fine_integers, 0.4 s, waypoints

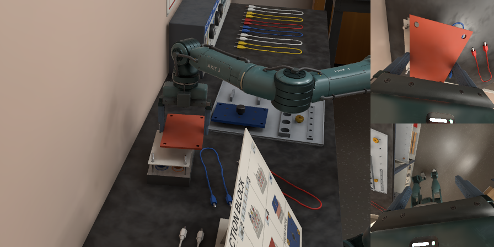R 382 -165 327, 0 0 -100, 0 -100 0, 110. L 268 701 118, -12 6 -99, -45 -90 0, 105. Base. Camera -882 1143 889, 79 -31 -52, -35 -94 2
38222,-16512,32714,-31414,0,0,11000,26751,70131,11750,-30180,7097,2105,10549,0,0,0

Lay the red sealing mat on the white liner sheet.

38215,-16515,32692,-31414,1,0,11000,26643,73367,10613,-30156,7092,2110,9800,11,32,-10
